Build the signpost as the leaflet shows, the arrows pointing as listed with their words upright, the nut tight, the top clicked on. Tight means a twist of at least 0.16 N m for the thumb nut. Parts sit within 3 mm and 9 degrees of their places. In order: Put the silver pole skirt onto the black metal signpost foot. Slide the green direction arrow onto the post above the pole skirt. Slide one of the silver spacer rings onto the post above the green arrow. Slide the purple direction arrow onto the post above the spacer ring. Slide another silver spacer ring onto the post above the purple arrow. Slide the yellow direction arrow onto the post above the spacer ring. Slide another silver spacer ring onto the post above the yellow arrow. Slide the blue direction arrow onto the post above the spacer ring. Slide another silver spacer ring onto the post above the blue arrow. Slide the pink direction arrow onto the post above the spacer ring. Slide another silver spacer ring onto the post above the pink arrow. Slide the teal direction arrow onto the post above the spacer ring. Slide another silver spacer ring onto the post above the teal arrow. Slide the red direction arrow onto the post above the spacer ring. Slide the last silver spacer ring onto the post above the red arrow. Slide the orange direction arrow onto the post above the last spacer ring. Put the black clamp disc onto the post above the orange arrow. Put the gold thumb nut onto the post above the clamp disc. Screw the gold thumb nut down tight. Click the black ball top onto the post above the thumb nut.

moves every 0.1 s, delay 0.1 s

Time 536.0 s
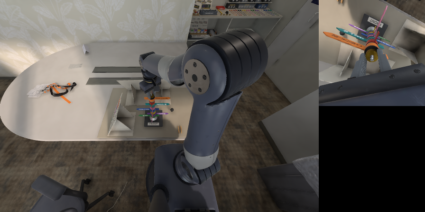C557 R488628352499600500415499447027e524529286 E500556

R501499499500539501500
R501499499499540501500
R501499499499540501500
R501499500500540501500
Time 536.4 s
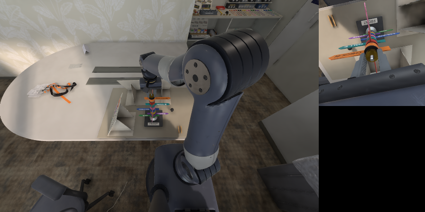C556 R490627352499600500400499504027e526528286 E500556

R501499500500539501500
R501499500500540501500
R501499500500540501500
R501499500500540501500
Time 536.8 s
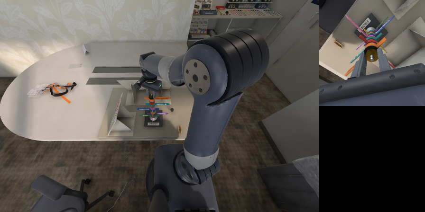C557 R488628352499600501420498560027e524528286 E500556

R501499500500539501500
R501499500500540501500
R501499500500540500500
R501499500500539500500
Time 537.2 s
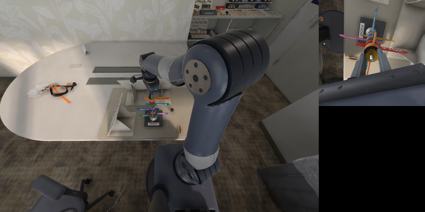C557 R488628352499600501468498595027e524528286 E500556

R501499500500539501500
R501499500500540501500
R501499500500540501500
R501499500500540501500
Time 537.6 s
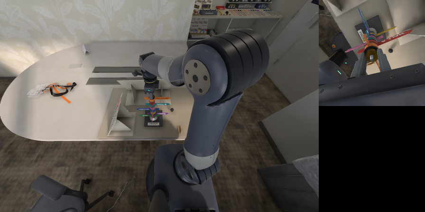C557 R488628352499600502526498596027e524528286 E500556

R501499500499530500500
R501499499499515500500
R501499499500504500500
hold
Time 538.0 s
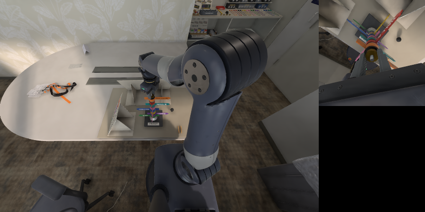C557 R488628352500600501558499582027e524529286 E500556

hold
R501499499500500500515
hold
hold
hold
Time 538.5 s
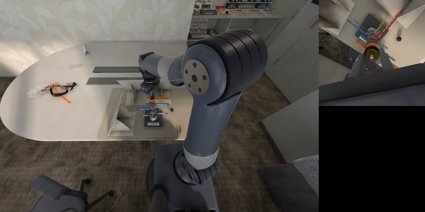C556 R490627352500600501558499581042e525528286 E500556

R501500500
hold
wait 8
R501499499500493500500
R501499499500481500500
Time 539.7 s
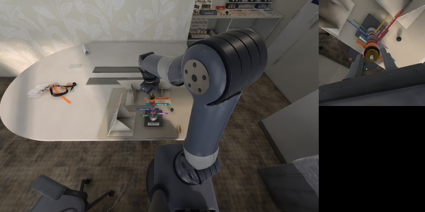C557 R488628352500600501557499582042e524529286 E500556

R501500499500472500500
R501500500501469500500
R501500500501469500500
R501499499500470500500
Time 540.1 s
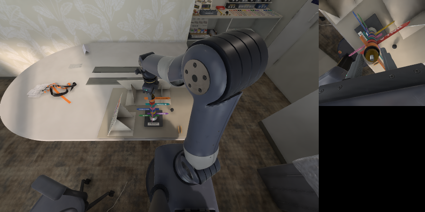C557 R488628352499600502519498598042e524528286 E500556

R501499500500470500500
R501499500500469500500
R501500500500469500500
R501500499500469500500
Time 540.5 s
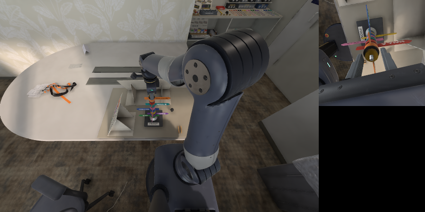C557 R488628352499600501473498596042e524529286 E500556

R501499499501470500500
R501499499501470500500
R501500500500469500500
R501500500500469499500
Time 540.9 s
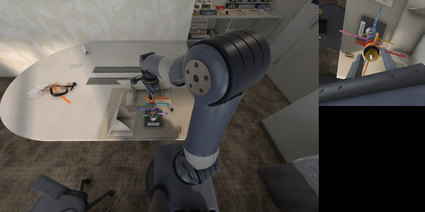C557 R488628352498600502433498574042e524528286 E500556

R501499500500469499500
R500499499500469500500
R501500499500469500500
R501500499501469500500
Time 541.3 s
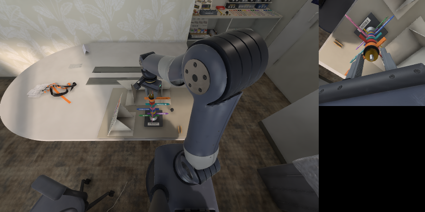C557 R488628352498600501407498536042e524529286 E500556

R501499499501469500500
R501499499500470500500
R501500500500469500500
R501500500500470500500
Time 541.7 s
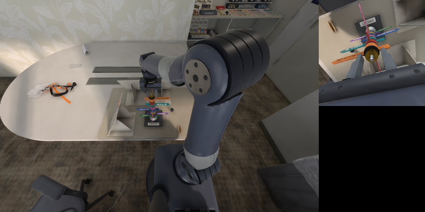C557 R488628352498600501400498491042e524529286 E500556

R501499499500469500500
R501499499501470500500
R501499500501470500500
R501500500500469499500
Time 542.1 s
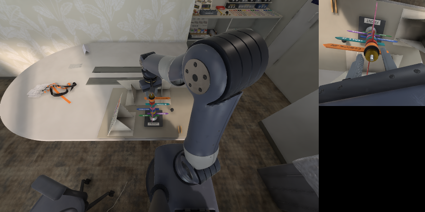C557 R488628352498600501415499447042e524529286 E500556

R501500500500469499500
R501499499500476500500
R501499499
R501500499500498500500
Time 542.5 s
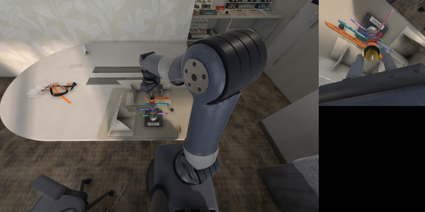C556 R490627352499600500442499419042e526528286 E500556

hold
hold
R501499500
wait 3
R501499499500500500497
hold
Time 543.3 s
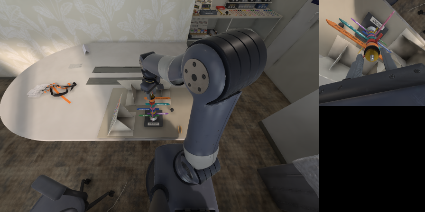C557 R488628352499600500442499419041e524529286 E500556

R501500499500500500497
R501500500500500500497
R501499500500500500497
R501499500501500500497
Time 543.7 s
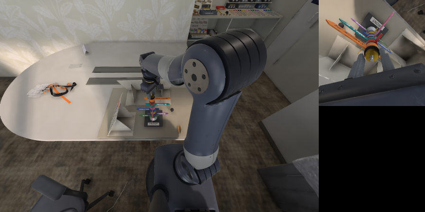C557 R488628352499600500442499419035e524529286 E500556

R501499499501500500497
R501500499500500500497
R501500499500500501497
R501500500500500501497
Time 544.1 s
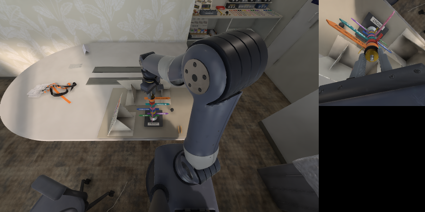C557 R488628352499600500442499419029e524529286 E500556

R501499500500500500497
R501499500500500500497
hold
R501499500500500500497
R501499500500500500497
hold
R501499500500500500497
hold
hold
hold
hold
hold
hold
hold
R501499499
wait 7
R501499499500509500500
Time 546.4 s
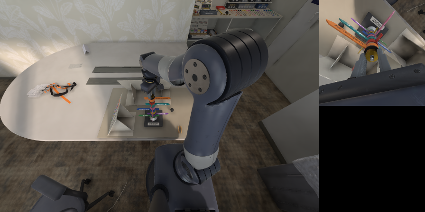C556 R490627352499600500442499419027e526528286 E500556

R500499499500525500500
R500499499500536500500
R501499499500539501500
R501499500499539501500
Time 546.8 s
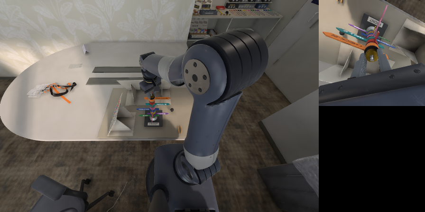C556 R490627352499600501415499447027e526528286 E500556

R501499500499539501500
R501499500500540501500
R500499500500540500500
R500499500500539501500
